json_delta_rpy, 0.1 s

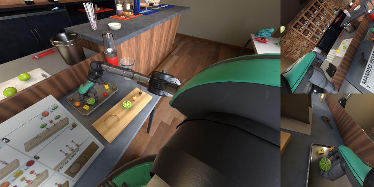R 551 -104 20, -8 2 -100, 26 96 0, 27, tips 15 18 125, 15 77 126, 6 43 74, -10 40 66, -21 39 60. L 320 423 454, 35 10 -93, -91 28 -31, 96, tips 15 12 123, 21 -106 124, 4 -106 125, -13 -107 122, -28 -104 102. Base. Head -43 46. Camera 79 -55 507, 48 -47 -74, -68 -73 3

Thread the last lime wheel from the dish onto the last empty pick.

{"right": {"grip": 0.38, "thumb": {"thumb_x": 0.1, "thumb_y": -2.2, "thumb_z": -0.9}}}
